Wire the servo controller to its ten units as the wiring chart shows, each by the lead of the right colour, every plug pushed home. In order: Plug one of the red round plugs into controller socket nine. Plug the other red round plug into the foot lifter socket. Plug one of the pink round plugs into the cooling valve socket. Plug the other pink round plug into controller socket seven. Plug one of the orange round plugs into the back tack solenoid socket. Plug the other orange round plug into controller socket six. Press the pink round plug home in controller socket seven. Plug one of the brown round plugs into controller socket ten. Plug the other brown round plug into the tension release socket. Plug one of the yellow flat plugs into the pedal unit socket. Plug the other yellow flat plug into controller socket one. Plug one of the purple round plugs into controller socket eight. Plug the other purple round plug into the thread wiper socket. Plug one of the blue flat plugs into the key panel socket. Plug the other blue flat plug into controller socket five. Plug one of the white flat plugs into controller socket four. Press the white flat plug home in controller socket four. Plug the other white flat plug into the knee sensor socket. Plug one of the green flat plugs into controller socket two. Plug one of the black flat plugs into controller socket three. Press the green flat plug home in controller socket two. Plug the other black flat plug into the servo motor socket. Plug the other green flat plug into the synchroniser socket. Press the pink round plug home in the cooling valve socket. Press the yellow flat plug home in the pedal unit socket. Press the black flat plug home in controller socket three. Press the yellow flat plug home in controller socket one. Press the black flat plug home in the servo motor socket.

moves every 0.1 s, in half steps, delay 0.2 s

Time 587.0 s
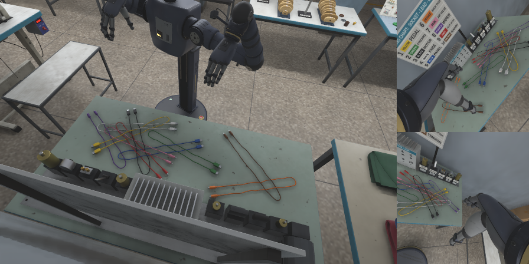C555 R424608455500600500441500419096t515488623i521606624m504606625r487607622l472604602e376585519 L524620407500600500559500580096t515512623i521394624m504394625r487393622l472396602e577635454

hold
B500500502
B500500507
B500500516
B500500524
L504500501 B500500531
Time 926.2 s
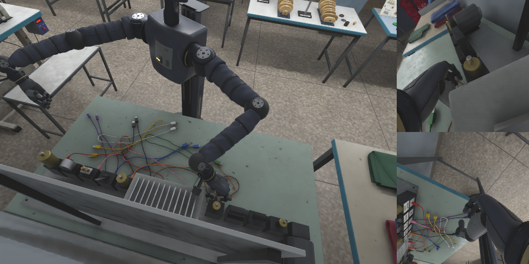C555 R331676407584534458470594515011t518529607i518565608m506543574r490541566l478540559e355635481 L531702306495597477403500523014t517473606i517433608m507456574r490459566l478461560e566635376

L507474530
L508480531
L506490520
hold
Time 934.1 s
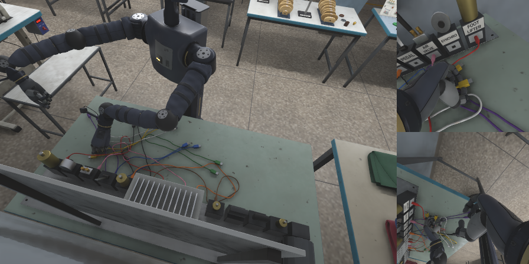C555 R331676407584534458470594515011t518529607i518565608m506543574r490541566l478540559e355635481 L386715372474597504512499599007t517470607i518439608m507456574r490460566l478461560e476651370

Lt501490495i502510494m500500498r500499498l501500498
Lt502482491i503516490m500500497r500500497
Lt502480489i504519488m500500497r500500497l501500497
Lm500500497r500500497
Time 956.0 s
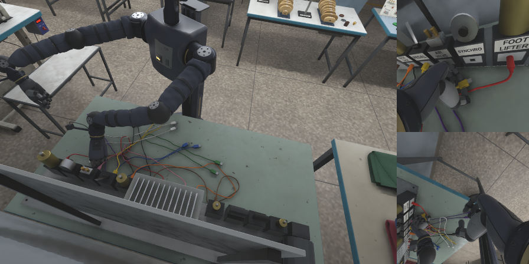C555 R331676407584534458470594515011t518529607i518565608m506543574r490541566l478540559e355634481 L387714353475597494475499597012t517472606i517434608m507456574r489459565l479461559e469643373

Ll500500501
Li501505500l500501501
Li500505500
Lt500498498i500505497m500500499r500500499l500500499
Lt501490495i502512494m500500497r500500497l500500498
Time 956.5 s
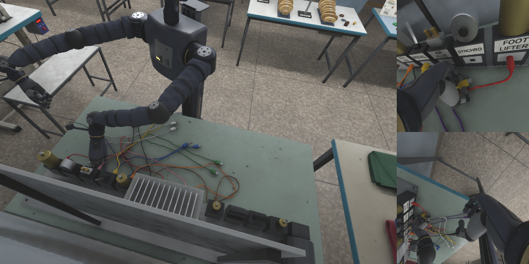C555 R331676407584534458470594515011t518529607i518565608m506543574r490541566l478540559e355634481 L387714353475597494475499597006t518468607i518439609m507456574r490459566l479461560e469643373

Lt502482491i504518489l501500497
Lt502481490i504518489m500500497r500500497l501499497
Li504519488m500500497r500500497
L501502501t502480489m500500497r500500497l501500498
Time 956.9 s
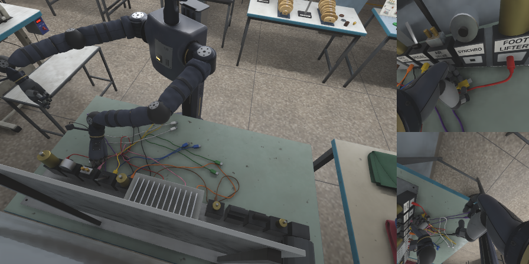C555 R331676407584534458470594515011t518529607i518565608m506543574r490541566l478540559e355634481 L387714352475597494475499597005t518468606i518440608m507456571r490459563l479461557e469643373

Lm500500497r500500497l500500498
Lm500500497l500500498
Lm500500497r500499497l500500498
hold
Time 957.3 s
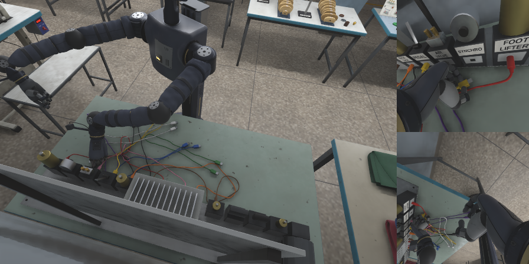C555 R331676407584534458470594515011t518529607i518565608m506543574r490541566l478540559e355634481 L387714352475597494475499597005t518468606i518440608m507456567r490459560l479460554e470643373

Lm500500497r500499498l500499498
hold
Lm500499498r499499498
L500502500
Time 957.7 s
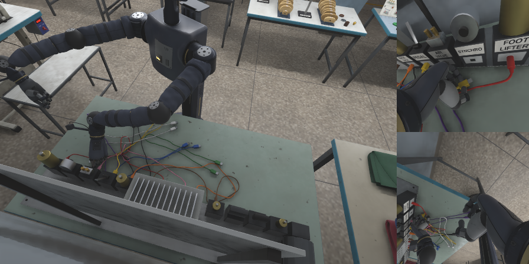C555 R331676407584534458470594515011t518529607i518565608m506543574r490541566l478540559e355634481 L387714352475597494475499597005t518468606i518440608m507456563r490458557l479459552e470643373

Lr499499499l500499499
L500500500
L501492501
L501482501
L500472500
L500462500500498500500
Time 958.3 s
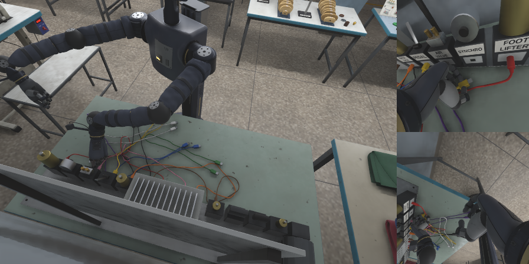C555 R331676407584534458470594515011t518529607i518565608m506543574r490541566l478540559e355634481 L387713353475597494475499597005t518468607i518440609m507455563r489457556l478458551e470642373

L504454504500494500500
L508450511500488500500
L515450516499484501500e501472496
L521452516499480499500e499474499
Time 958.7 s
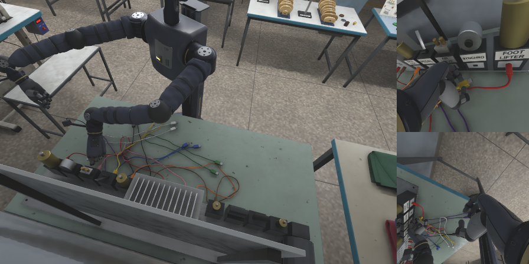C555 R331676407584534458470594515011t518529607i518565608m506543574r490541566l478540559e355634481 L388705353475597493472499596005t518468607i518440609m507455563r489457556l478458551e471638371

L528458514499476499500e499478499
L534464514500476500500
L542474509500478500500
L548482503501480499500
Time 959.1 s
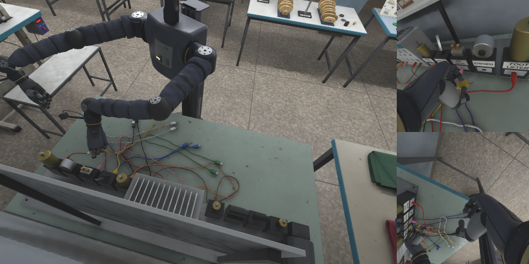C555 R331676407584534458470594515011t518529607i518565608m506543574r490541566l478540559e355634481 L393696356476596488457500590005t518468607i518440609m507455563r489457556l478458551e472634370

L552490499501480499500
L554494495500482500500
L555496493500484500500
L554496495501484499500e534494483
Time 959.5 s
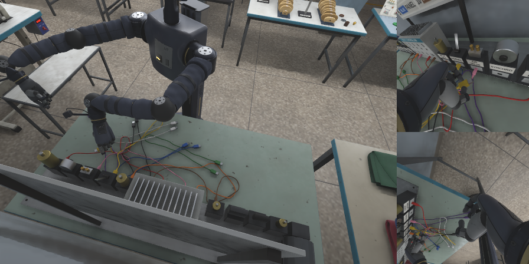C555 R331676407584534458470594515011t518529607i518565608m506543574r490541566l478540559e355634481 L404692357478596485444500583005t518468607i518440609m507455563r489457556l478458551e478633367

L554496495501484499500
L552496493500484497500
L552494493499484499500
L557496495501484499500
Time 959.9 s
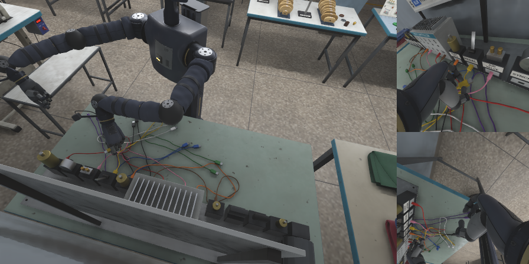C555 R331676407584534458470594515011t518529607i518565608m506543574r490541566l478540559e355635481 L415691355480596483435500576005t518468607i518440609m507455563r489457556l478458551e485632364

L555498493501486499500
L554498492501488499500
L554498489500492500500e542496489
L555498488500494500500e548494489
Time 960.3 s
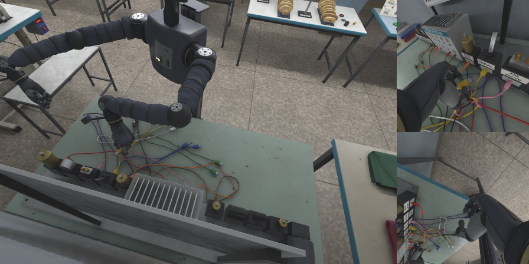C555 R331676407584534458470594515011t518529607i518565608m506543574r490541566l478540559e355635481 L427691354482597481427500568005t519468607i518441609m507455563r489457556l478458551e493633361

L555498488500494500500e547494490
L557498489501494499500e548498492
L554498489501494499500e550500493
L554498489e548494495
